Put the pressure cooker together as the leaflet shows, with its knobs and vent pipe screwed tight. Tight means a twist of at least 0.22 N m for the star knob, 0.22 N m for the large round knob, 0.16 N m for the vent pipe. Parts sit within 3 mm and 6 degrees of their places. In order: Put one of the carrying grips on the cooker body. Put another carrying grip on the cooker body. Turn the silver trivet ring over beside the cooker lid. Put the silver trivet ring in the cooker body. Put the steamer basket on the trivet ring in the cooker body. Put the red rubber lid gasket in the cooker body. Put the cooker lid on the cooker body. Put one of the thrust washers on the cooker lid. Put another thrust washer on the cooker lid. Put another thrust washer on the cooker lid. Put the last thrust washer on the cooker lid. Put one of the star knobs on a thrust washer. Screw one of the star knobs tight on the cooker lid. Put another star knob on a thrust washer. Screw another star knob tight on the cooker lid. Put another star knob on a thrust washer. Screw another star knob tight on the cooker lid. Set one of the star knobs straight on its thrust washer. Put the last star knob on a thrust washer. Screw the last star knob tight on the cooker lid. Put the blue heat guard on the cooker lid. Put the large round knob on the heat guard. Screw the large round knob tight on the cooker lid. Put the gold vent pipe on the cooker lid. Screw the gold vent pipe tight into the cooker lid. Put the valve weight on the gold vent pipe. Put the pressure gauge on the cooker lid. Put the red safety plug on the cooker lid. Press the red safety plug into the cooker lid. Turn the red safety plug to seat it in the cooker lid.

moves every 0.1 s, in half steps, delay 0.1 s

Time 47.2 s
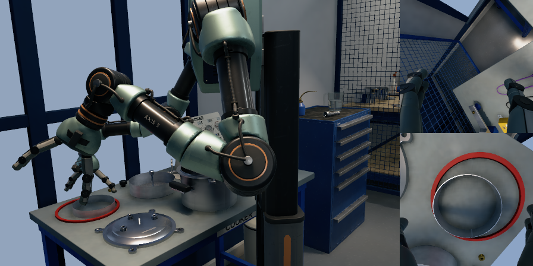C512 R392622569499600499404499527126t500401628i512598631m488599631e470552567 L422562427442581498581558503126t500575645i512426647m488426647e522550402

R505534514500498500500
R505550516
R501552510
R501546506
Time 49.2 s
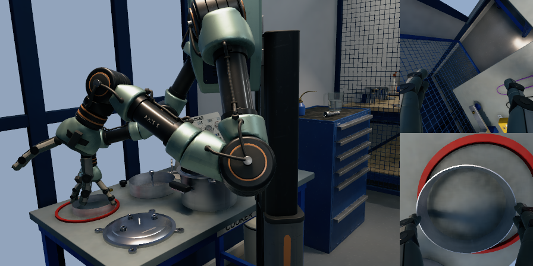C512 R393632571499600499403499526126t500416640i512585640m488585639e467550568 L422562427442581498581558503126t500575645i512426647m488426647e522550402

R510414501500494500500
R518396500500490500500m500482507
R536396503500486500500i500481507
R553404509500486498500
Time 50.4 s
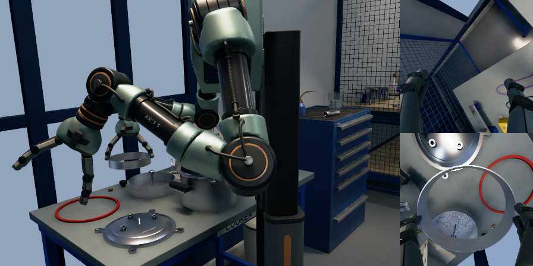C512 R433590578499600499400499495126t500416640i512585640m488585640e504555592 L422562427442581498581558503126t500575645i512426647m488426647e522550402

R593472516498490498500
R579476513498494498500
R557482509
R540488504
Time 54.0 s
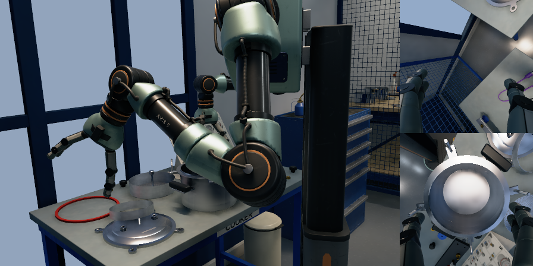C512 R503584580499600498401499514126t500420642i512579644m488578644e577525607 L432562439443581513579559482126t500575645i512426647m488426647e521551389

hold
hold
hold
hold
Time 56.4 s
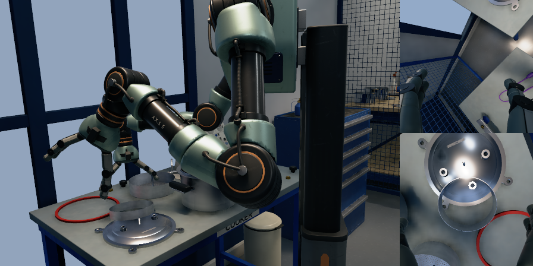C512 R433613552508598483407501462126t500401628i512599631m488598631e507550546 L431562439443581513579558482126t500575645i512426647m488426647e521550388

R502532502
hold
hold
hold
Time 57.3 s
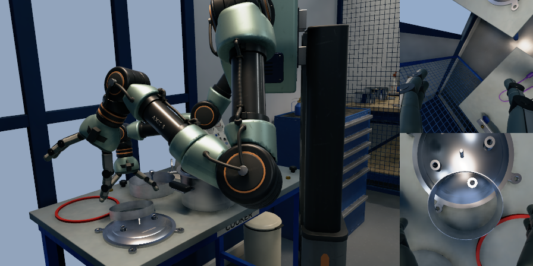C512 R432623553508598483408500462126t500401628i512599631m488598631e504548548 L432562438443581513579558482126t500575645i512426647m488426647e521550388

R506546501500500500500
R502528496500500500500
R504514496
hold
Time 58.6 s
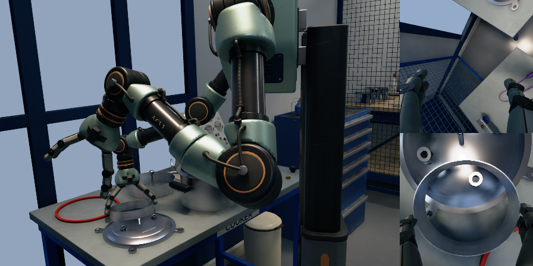C512 R433633553508598482408501462126t500412637i512588638m488587638e500545550 L431562439443581513579558482126t500575645i512426647m488426647e521550388

Rt500507504i500494503m500493503
Rt500516507i500487505m500486506
Rt500524510i500482507m500481508
Ri500484506m500483507
Rt500525510i500483507m500482507
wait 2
R504488500
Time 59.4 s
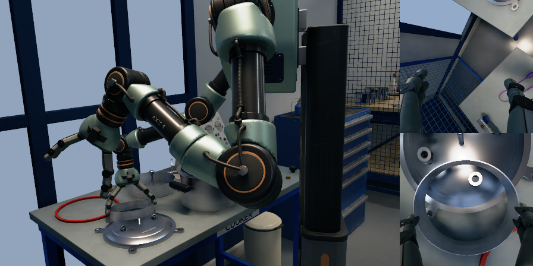C512 R433633553509598483408501462126t500413638i512585639m488585640e500545550 L431562439443581513579558482126t500575645i512426647m488426647e521550388

R504472500
R502450500
R502430500
R502410500
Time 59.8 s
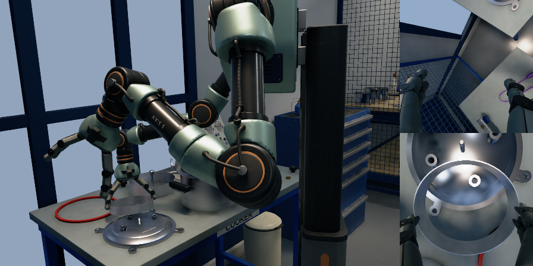C512 R433626553508598482408501462126t500413638i512585639m488585640e503547549 L431562439443581513579558482126t500575645i512426647m488426647e521550388

R502398500502502500500
R502394500504504504500
R506394501503504510500
R516396505505504516500
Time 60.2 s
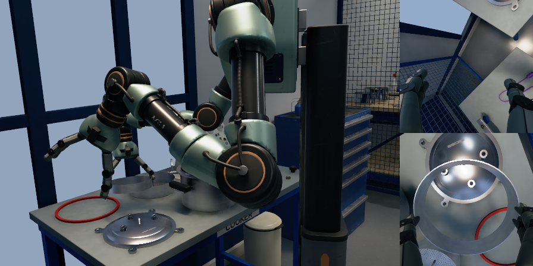C512 R433605553505599484407499463126t500413638i512585639m488585640e507550547 L431562439443581513579558482126t500575645i512426647m488426647e521550388

R529402511504506520500
R553418519504506522500
R572434527504506522500
R587456534504506520500
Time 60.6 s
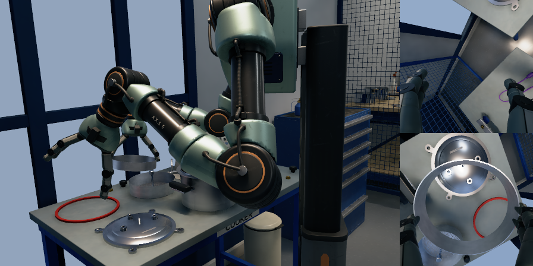C512 R440587556489599487407486467126t500414638i512585639m488585640e517555545 L431562439443581513579558482126t500575645i512426647m488426647e521550388

R593480538505506514500
R597494541506504505500
R599500541503504494500
R595502541491504485500
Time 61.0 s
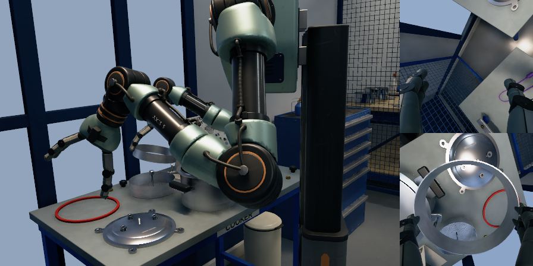C512 R459583564481598492407479470126t500414638i512585639m488585640e538560552 L432562439443581513579559482126t500575645i512426647m488426647e521550388

R593504542484502480500
R595502543492502481500
R597500541507504485500
R597500537515504485500
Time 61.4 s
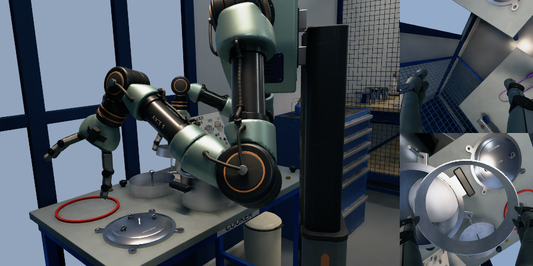C512 R479584573492599487404489473126t500414638i512585639m488585640e555555577 L431562439443581513579558482126t500575645i512426647m488426647e521550389

R593500532517504485500
R578500529513502491500
R558500525506502497500
R546502522
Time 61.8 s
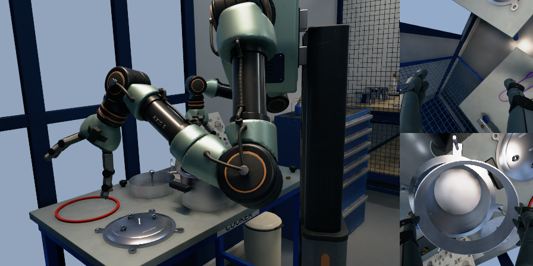C512 R497584579499600498403499474126t500414638i512585639m488585640e571541594 L432562439443581513579559482126t500575645i512426647m488426647e521551389

R539506518
R529510511
R518508504
R508504499
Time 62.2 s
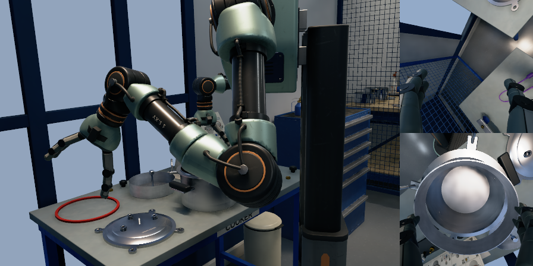C512 R504586583500600498403499475126t500414638i512585639m488585640e577519610 L432562439443581513579558481126t500575645i512426647m488426647e521551389

hold
R502498498
hold
hold
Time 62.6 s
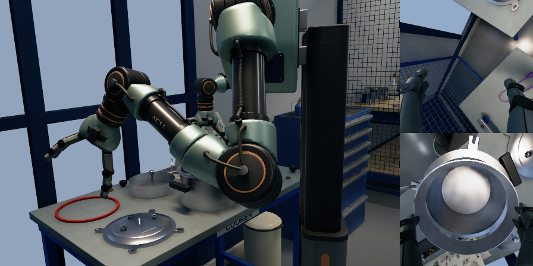C512 R504586583500600498403499475126t500414638i512585639m488585640e577517611 L432562439443581513579558482126t500575645i512426647m488426647e521551389

R502508500
R504524504
R502544504
R502566502502500500500
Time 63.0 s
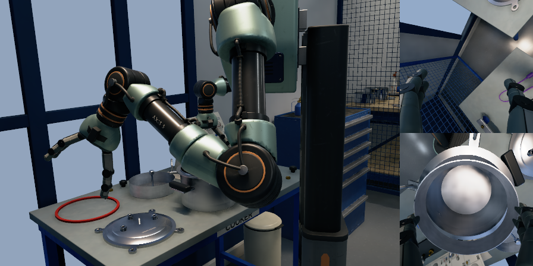C512 R504590584500600498403499475126t500414638i512585639m488585640e578520609 L431562439443581513579558482126t500575645i512426647m488426647e521551389

R502578498
R502582496
R500586496
R498586498
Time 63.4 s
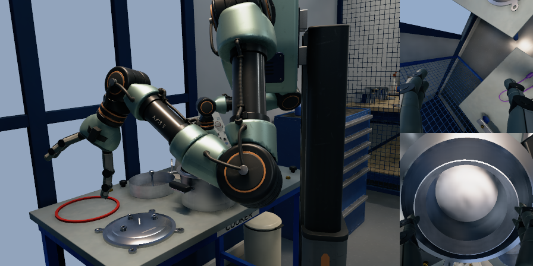C512 R504607584500600498403500475126t500414638i512585639m488585640e582539590 L432562439443581513579558482126t500575645i512426647m488426647e521551389

R498586498
R500584496
R500572496
R502554500
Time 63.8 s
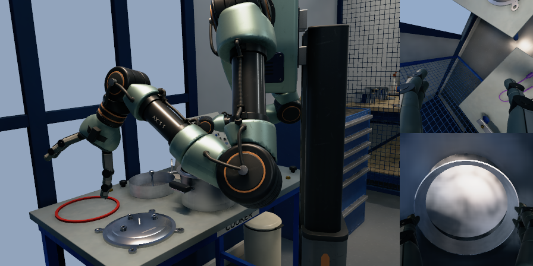C512 R504625583500600498403500475126t500414638i512585639m488585640e581549575 L431562439443581513579558482126t500575645i512426647m488426647e521551389

R504536502
R502524502
R502516500
hold
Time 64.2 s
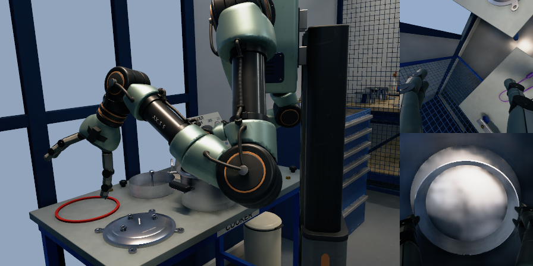C512 R504633584500600498403500475126t500414638i512585639m488585640e578552570 L432562439443581513579558482126t500575645i512426647m488426647e521551389

hold
R504496500
R504494502
R506494503
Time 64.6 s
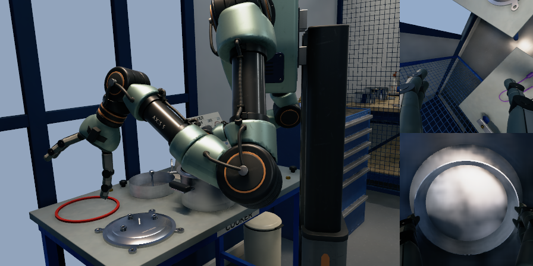C512 R504633584500600499403500475126t500414638i512585639m488585640e578552570 L431562439443581513579558482126t500575645i512426647m488426647e521551389

R504496502
R504500502
R502502500
hold
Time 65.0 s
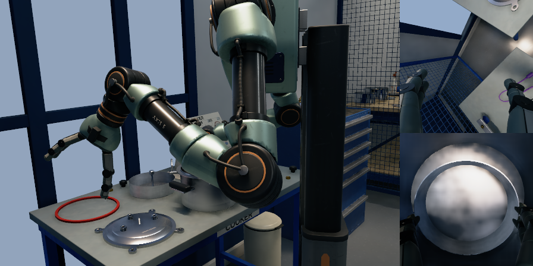C512 R505633584500600499403500475126t500414638i512585639m488585640e579551570 L432562439443581513579558482126t500575645i512426647m488426647e521551389

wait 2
R502500500
hold
R500498498
hold
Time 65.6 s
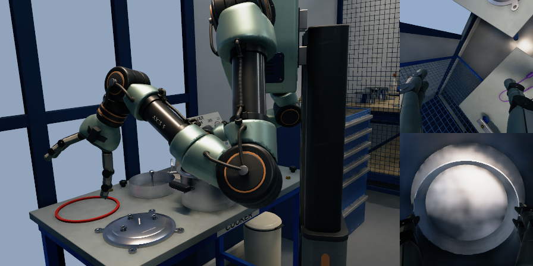C512 R505634584500600499403500475126t500414638i512585639m488585640e579551570 L432562439443581513579558482126t500575645i512426647m488426647e521551389

hold
R500500498
hold
hold
hold
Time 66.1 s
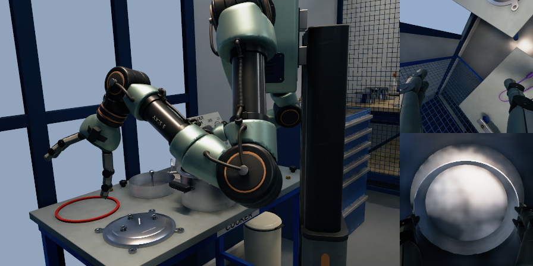C512 R504634584500600499403500475126t500414638i512585639m488585640e578552570 L432562439443581513579558482126t500575645i512426647m488426647e521551389

R502500500t500512505i500492504m500491504
Rt500501500i500500501m500500501
Rt500499499i500502499m500502499
Rt500498498i500502498m500502498
Rt500497498i500502497m500502497
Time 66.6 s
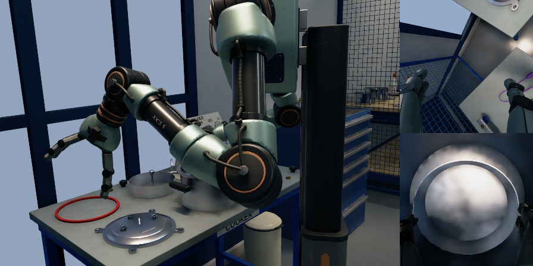C512 R504634584500600499403500475126t500412637i512587638m488587639e578552570 L432562439443581513579558482126t500575645i512426647m488426647e521551389

Ri500502498m500502498
Rt500497499
Rt500498499
R500492500i500501499m500502499
R500480500i500502499
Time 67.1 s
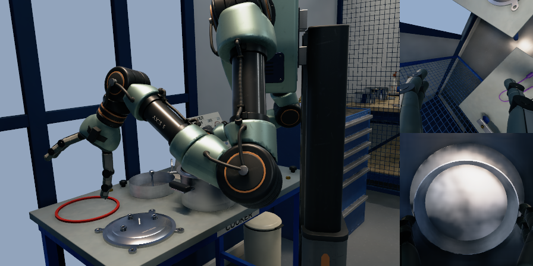C512 R504634584500600499403500475126t500408635i512589636m488589636e579552570 L432562439443581513579558482126t500575645i512426647m488426647e521551389

R502462500
R502442500
R502420500
R500398500
